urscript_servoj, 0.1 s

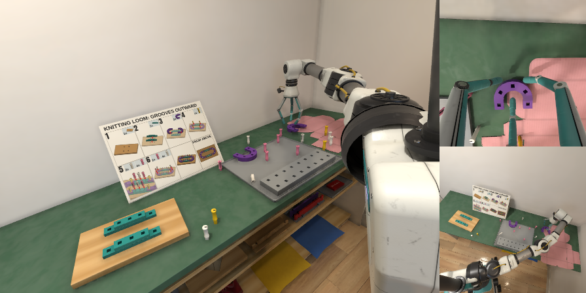R joints 104 83 -79 30 -103 97 -89, 389 -854 844, -1 0 -100, -82 -57 0, 56, tips 0 -34 199, 30 17 200, -29 17 200. Torso joints 207. Base. Camera 159 288 1271, 48 -76 -44, -87 -49 -11
servoj([1.8157, 1.4496, -1.3734, 0.5155, -1.7951, 1.6957, -1.5583])
rq_move(174)
set_thumb([0.000, -0.034, 0.199])
set_index([0.030, 0.017, 0.200])
set_middle([-0.029, 0.017, 0.200])
set_torso([0.207])
set_base([0.000, 0.000, 0.0000])

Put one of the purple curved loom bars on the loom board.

servoj([1.7342, 1.4660, -1.3823, 0.5378, -1.7136, 1.6432, -1.5772])
set_base([0.000, 0.000, 0.0001])
